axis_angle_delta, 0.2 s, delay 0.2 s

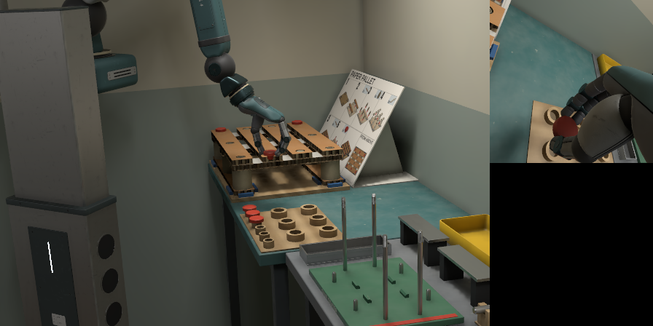R 163 -463 144, -1 0 -100, 20 -98 0, 27, tips 15 26 124, 21 67 125, 4 68 125. Base. Camera -1341 -1272 563, 83 49 -25, 49 -87 -6

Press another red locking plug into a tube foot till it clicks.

position: 13.7 2.3 0.3; rotation: 0.01 -0.04 1.00 15.4; gripper: 1.2; thumb: 0.1 1.3 -0.3; index: 0.0 -0.9 -0.3; middle: 0.0 -0.5 -0.2
base: 0.0 0.0 0.0
